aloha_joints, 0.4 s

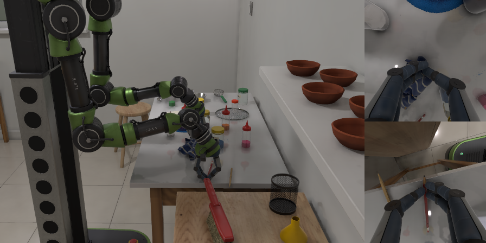R joints -18 -1 100 -17 -63 -153, 504 -112 17, -1 0 -100, -99 11 1, 0, tips 0 -9 145, 12 9 146, -12 8 146. L joints -2 -13 115 -14 -64 -159, 446 230 38, 0 0 -100, 96 29 0, 0, tips 0 3 141, 12 -2 143, -12 -8 145. Torso joints 618. Base. Camera 507 -1347 728, -7 93 -37, 100 7 -1
[-0.040, -0.223, 2.007, -0.236, -1.119, -2.783, 0.00, 0.000, 0.003, 0.141, 0.012, -0.002, 0.143, -0.012, -0.008, 0.145, -0.318, -0.023, 1.752, -0.304, -1.104, -2.663, 0.00, 0.000, -0.009, 0.145, 0.012, 0.009, 0.146, -0.012, 0.008, 0.146, 0.618, 0.000, 0.000, 0.000]

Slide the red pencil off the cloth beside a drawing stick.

[-0.039, -0.222, 2.007, -0.236, -1.120, -2.783, 0.00, 0.000, -0.009, 0.134, 0.012, 0.006, 0.139, -0.012, 0.006, 0.138, -0.297, 0.074, 1.636, -0.313, -1.078, -2.648, 0.00, 0.000, -0.006, 0.144, 0.012, 0.007, 0.146, -0.012, 0.005, 0.145, 0.618, 0.000, 0.000, 0.000]
